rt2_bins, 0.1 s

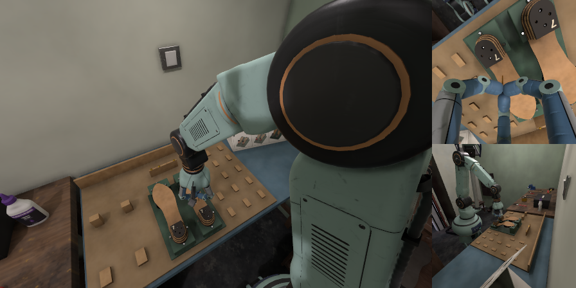R 355 52 138, 0 0 -100, 87 50 0, 4, tips 0 -10 132, 6 4 132, -11 6 132. Base. Camera 43 167 676, 63 -38 -68, -52 -86 0

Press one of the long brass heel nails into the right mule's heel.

0 117 127 127 128 128 128 255 128 128 128 128 128 128 128 128 128 128 128 128
